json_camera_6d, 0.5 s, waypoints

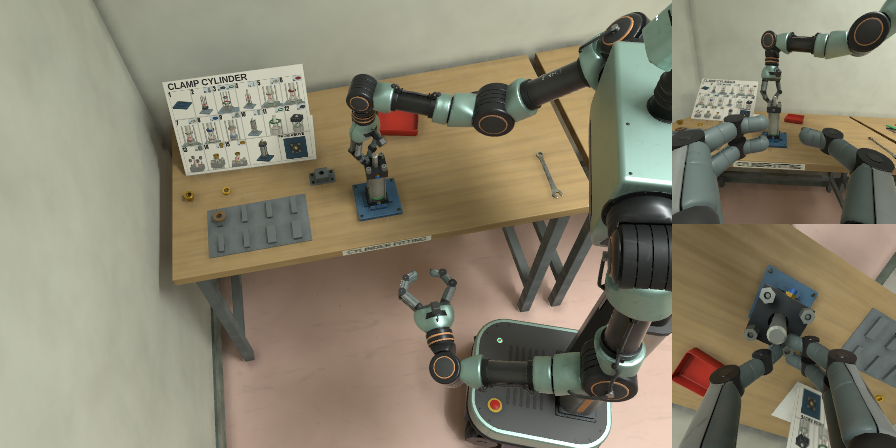R 85 -191 1641, 9 54 84, -78 56 -28, 2, tips 0 -10 145, 12 9 147, -12 9 148. L 202 110 1387, -17 -87 46, 98 -19 1, 29, tips 0 24 129, 12 -23 131, -12 -23 131. Base. Camera 2317, -9 -54 -84
{"right": {"position": [0.085, -0.191, 1.641], "rotation": [0.621, 0.626, -0.472, -0.779, 0.561, -0.280], "gripper": 0.002, "thumb": [0.000, -0.010, 0.145], "index": [0.012, 0.009, 0.147], "middle": [-0.012, 0.009, 0.148]}, "left": {"position": [0.202, 0.110, 1.387], "rotation": [-0.072, -0.451, -0.890, 0.982, -0.186, 0.014], "gripper": 0.029, "thumb": [0.000, 0.024, 0.129], "index": [0.012, -0.023, 0.131], "middle": [-0.012, -0.023, 0.131]}, "base": [0.000, 0.000, 0.000]}

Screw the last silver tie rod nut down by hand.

{"right": {"position": [0.085, -0.191, 1.640], "rotation": [0.066, 0.833, -0.549, -0.993, 0.106, 0.042], "gripper": 0.000, "thumb": [0.000, -0.008, 0.145], "index": [0.012, 0.008, 0.145], "middle": [-0.012, 0.007, 0.146]}, "left": {"position": [0.202, 0.110, 1.387], "rotation": [-0.072, -0.451, -0.889, 0.983, -0.186, 0.015], "gripper": 0.029, "thumb": [0.000, 0.024, 0.129], "index": [0.012, -0.022, 0.131], "middle": [-0.012, -0.023, 0.130]}, "base": [0.000, 0.000, 0.000]}
